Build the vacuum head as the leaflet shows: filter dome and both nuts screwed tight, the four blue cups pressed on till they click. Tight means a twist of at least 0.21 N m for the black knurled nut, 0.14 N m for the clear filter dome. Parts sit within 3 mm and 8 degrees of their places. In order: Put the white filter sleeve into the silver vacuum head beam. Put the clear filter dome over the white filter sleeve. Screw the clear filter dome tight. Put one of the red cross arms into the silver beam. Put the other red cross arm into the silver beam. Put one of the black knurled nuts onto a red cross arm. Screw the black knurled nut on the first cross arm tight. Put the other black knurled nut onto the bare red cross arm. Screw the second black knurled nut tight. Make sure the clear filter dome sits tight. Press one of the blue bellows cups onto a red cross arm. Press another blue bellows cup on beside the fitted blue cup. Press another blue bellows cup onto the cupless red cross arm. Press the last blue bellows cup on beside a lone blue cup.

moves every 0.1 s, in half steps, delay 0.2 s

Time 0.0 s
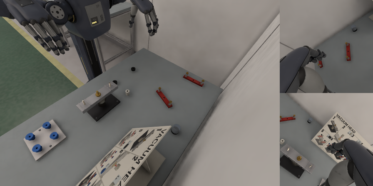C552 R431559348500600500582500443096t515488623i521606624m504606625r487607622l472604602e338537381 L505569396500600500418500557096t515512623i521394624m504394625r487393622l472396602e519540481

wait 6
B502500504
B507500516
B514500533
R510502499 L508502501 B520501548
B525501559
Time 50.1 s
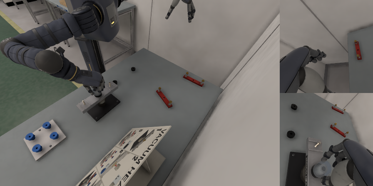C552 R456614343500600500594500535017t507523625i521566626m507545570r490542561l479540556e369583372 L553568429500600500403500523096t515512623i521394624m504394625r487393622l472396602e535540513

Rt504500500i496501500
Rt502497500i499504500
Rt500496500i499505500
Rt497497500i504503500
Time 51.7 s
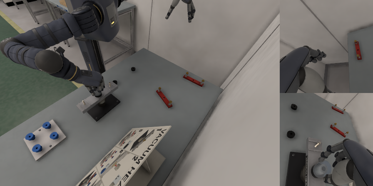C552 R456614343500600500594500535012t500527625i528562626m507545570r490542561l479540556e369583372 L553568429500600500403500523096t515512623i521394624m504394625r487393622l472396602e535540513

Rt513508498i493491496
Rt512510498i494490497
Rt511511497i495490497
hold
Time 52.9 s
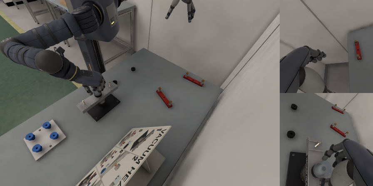C552 R456614343500600500594500535021t500520625i528568626m507545570r490542561l479540556e369583372 L553568429500600500403500523096t515512623i521394624m504394625r487393622l472396602e535540513

Rt506512500i496489498
Rt509512499i493488497
Rt510507500i494491498
Rt510506500
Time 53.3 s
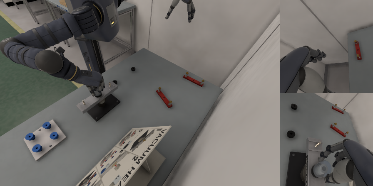C552 R456614343500600500594500535008t497530625i531561625m507545570r490542561l479540556e369583372 L553568429500600500403500523096t515512623i521394624m504394625r487393622l472396602e535540513

Rt511506500i494492497
Rt511507499i493492496
Rt512507498i492492496
Rt513508498i492492497
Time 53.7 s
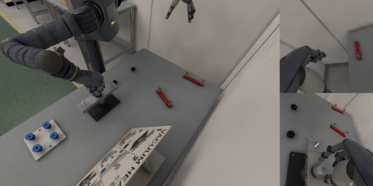C552 R456614343500600501594500535013t501526625i527563626m507545570r490542561l479540556e369583372 L553568429500600500403500523096t515512623i521394624m504394625r487393622l472396602e535540513

Rt513509498i493491497
Rt512511498i494490497
Ri496490497
Rt504500500i497502500
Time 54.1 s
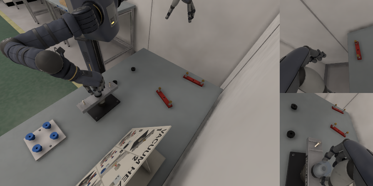C552 R456615343500600500594500535019t510522625i518566626m507545570r490542561l479540556e369583372 L553568429500600500403500523096t515512623i521394624m504394625r487393622l472396602e535540513

Rt502497499i499505500
Rt501496499i501505500
Rt496498500i505503500
Rt489501500i511499500
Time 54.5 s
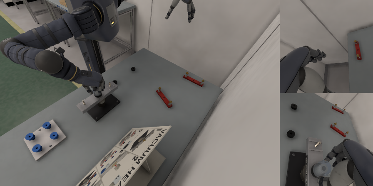C552 R456614343500600500594500535024t513519624i515570625m507545570r490542561l479540556e369583372 L553568429500600500403500523096t515512623i521394624m504394625r487393622l472396602e535540513

Rt484506500i515494500
Rt485508500i514492500
Rt493509500i506492499
Rt502511500i498490498
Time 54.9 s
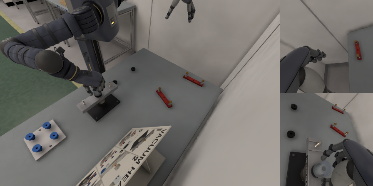C552 R456614343500600500594500535019t498522625i531566626m507545570r490542561l479540556e369583372 L553568429500600500403500523096t515512623i521394624m504394625r487393622l472396602e535540513

Rt509513499i494488497
Rt511508500i494490498
Ri494491498
hold
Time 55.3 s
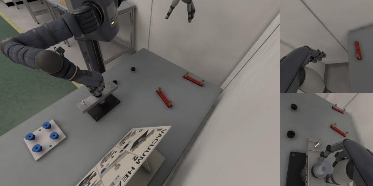C552 R456614343500600500594500535009t498529624i531561625m507545570r490542561l479540556e369583372 L553568429500600500403500523096t515512623i521394624m504394625r487393622l472396602e535540513

Rt509507500i493492497
Rt510507499
Rt511508498i493492496
Rt511508498i494491496
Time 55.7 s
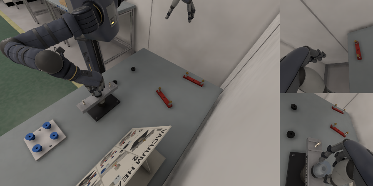C552 R456614343500600501594500535013t501526625i527563626m507545570r490542561l479540556e369583372 L553568429500600500403500523096t515512623i521394624m504394625r487393622l472396602e535540513

Rt510509498i494491497
Rt509510498i495491497
Rt502500500i497501500
Rt501497500i500503500
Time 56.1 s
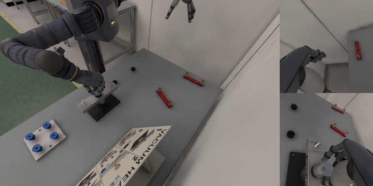C552 R456615343500600500594500535018t507523625i520566626m507545570r490542561l479540556e369583372 L553568429500600500403500523096t515512623i521394624m504394625r487393622l472396602e535540513

Rt499496500i501505500
Rt498497500i503503500
Rt494500500i507500500
Rt490504500i510496500
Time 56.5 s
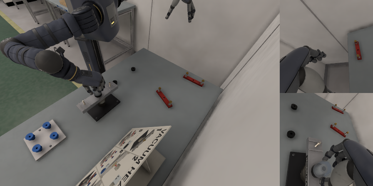C552 R456614343500600500594500535023t507519625i521570626m507545570r490542561l479540556e369583372 L553568429500600500403500523096t515512623i521394624m504394625r487393622l472396602e535540513

Rt489507500i511493500
Rt493508500i506493500
Rt501509500i500491499
Rt507512499i494489497
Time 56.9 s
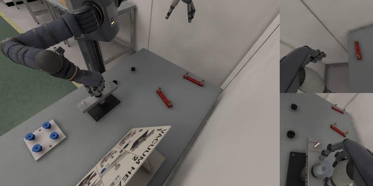C552 R456614343500600500594500535016t495524625i533564626m507545570r490542561l479540556e369583372 L553568429500600500403500523096t515512623i521394624m504394625r487393622l472396602e535540513

Rt509512499i493488497
Rt510507500i494491497
R500500500
hold
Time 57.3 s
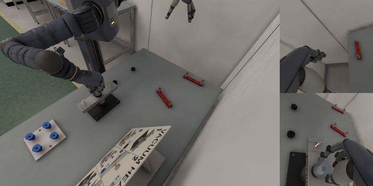C552 R456614343500600500594500535008t498529624i531561626m507545570r490542561l479540556e369583372 L553568429500600500403500523096t515512623i521394624m504394625r487393622l472396602e535540513

Ri495491497
hold
Rt509508499i495491497
Ri495491497
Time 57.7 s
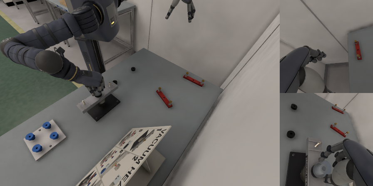C552 R456614343500600500594500535011t500528625i529562626m507545570r490542561l479540556e369583372 L553568429500600500403500523096t515512623i521394624m504394625r487393622l472396602e535540513

hold
Rt508508500i496491497
Rt504509499i497492497
Rt499502500i500498499
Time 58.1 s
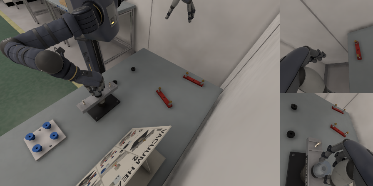C552 R456615343500600500594500535012t501526625i528562626m507545570r490542561l479540556e369583372 L553568429500600500403500523096t515512623i521394624m504394625r487393622l472396602e535540513

Rt496497500i503503500
Rt498496500i502504500
Rt503494500i497506500
Rt510494500i491506500
Rt514495500i487505500
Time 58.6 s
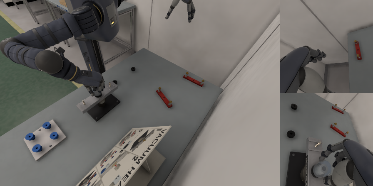C552 R456615343500600500594500535017t498524625i530566626m507545570r490542561l479540556e369583372 L553568429500600500403500523096t515512623i521394624m504394625r487393622l472396602e535540513

Rt499500500i501500500
Rt502501500i499502500m500499502r500500501
Rt506501500i496503500m500499504r500500502l500499503
Rm500499504l500498503
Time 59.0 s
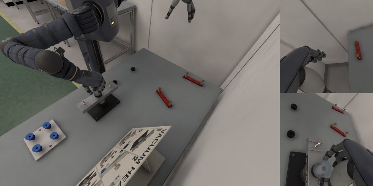C552 R456615343500600500594500535024t507519625i522571626m507545570r490542561l479540556e369583372 L553568429500600500403500523096t515512623i521394624m504394625r487393622l472396602e535540513

Rr500500502l500499503
Rt502508500i498496500r500498503
Rt501507500i499495500
Rt500502500i499495500
